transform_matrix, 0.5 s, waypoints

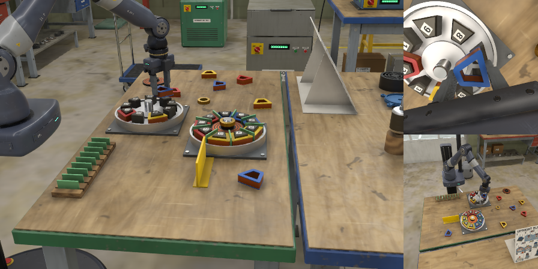R 468 335 100, 0 0 -100, 55 84 0, 52. Base. Camera 804 -1153 641, -12 89 -43, 99 12 -3
matrix: -0.836 0.549 0.002 0.468 0.549 0.836 -0.004 0.335 -0.004 -0.002 -1.000 0.100; gripper: 0.052
base: 0.000 0.000 0.000

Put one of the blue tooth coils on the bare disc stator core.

matrix: -0.857 0.515 0.003 0.471 0.515 0.857 0.004 0.358 -0.001 0.005 -1.000 0.091; gripper: 0.044
base: 0.000 0.000 -0.001
